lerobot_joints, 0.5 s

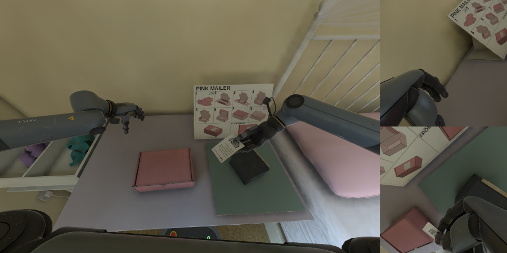R joints 38 85 -44 115 131 -72 99, 441 -172 944, -34 93 -14, 5 -13 -99, 0, tips 19 39 123, 24 52 121, 6 51 118, -14 62 121. L joints 51 103 -69 131 61 -29 39, 534 282 934, 8 -3 -100, -92 39 -9, 77, tips 12 16 120, 26 -76 125, 6 -79 125, -15 -74 121. Torso joints 615. Base. Head 3 48. Camera 129 4 1368, 67 4 -74, 5 -100 0
{"right_j1.pos": 38.5, "right_j2.pos": 85.2, "right_j3.pos": -43.6, "right_j4.pos": 115.2, "right_j5.pos": 131.2, "right_j6.pos": -72.2, "right_j7.pos": 99.2, "right_grip.pos": 0, "right_thumb_x.pos": 18.8, "right_thumb_y.pos": 39.2, "right_thumb_z.pos": 122.8, "right_index_x.pos": 24.0, "right_index_y.pos": 51.8, "right_index_z.pos": 120.5, "right_middle_x.pos": 5.6, "right_middle_y.pos": 50.5, "right_middle_z.pos": 118.0, "right_ring_x.pos": -13.9, "right_ring_y.pos": 62.1, "right_ring_z.pos": 121.0, "left_j1.pos": 51.3, "left_j2.pos": 102.5, "left_j3.pos": -69.0, "left_j4.pos": 130.8, "left_j5.pos": 61.2, "left_j6.pos": -29.0, "left_j7.pos": 39.5, "left_grip.pos": 80, "left_thumb_x.pos": 11.9, "left_thumb_y.pos": 15.9, "left_thumb_z.pos": 120.2, "left_index_x.pos": 26.2, "left_index_y.pos": -75.9, "left_index_z.pos": 124.8, "left_middle_x.pos": 5.6, "left_middle_y.pos": -79.1, "left_middle_z.pos": 124.8, "left_ring_x.pos": -15.0, "left_ring_y.pos": -73.7, "left_ring_z.pos": 121.1, "t1.pos": 615.3, "forward.pos": 0.0, "left.pos": 0.0, "turn_left.pos": 0.0, "pan.pos": 3.0, "tilt.pos": 48.1}

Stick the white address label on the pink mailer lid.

{"right_j1.pos": 44.4, "right_j2.pos": 79.2, "right_j3.pos": -48.0, "right_j4.pos": 121.3, "right_j5.pos": 124.8, "right_j6.pos": -64.7, "right_j7.pos": 112.8, "right_grip.pos": 0, "right_thumb_x.pos": 20.4, "right_thumb_y.pos": 49.5, "right_thumb_z.pos": 118.9, "right_index_x.pos": 24.1, "right_index_y.pos": 47.6, "right_index_z.pos": 118.1, "right_middle_x.pos": 5.6, "right_middle_y.pos": 47.2, "right_middle_z.pos": 116.0, "right_ring_x.pos": -14.3, "right_ring_y.pos": 62.6, "right_ring_z.pos": 121.0, "left_j1.pos": 51.5, "left_j2.pos": 102.7, "left_j3.pos": -68.9, "left_j4.pos": 130.9, "left_j5.pos": 61.8, "left_j6.pos": -29.2, "left_j7.pos": 39.1, "left_grip.pos": 80, "left_thumb_x.pos": 12.0, "left_thumb_y.pos": 16.0, "left_thumb_z.pos": 120.4, "left_index_x.pos": 27.4, "left_index_y.pos": -75.9, "left_index_z.pos": 124.9, "left_middle_x.pos": 5.6, "left_middle_y.pos": -78.8, "left_middle_z.pos": 125.5, "left_ring_x.pos": -15.1, "left_ring_y.pos": -74.2, "left_ring_z.pos": 121.1, "t1.pos": 613.0, "forward.pos": 0.0, "left.pos": 0.0, "turn_left.pos": 0.0, "pan.pos": 3.2, "tilt.pos": 48.0}
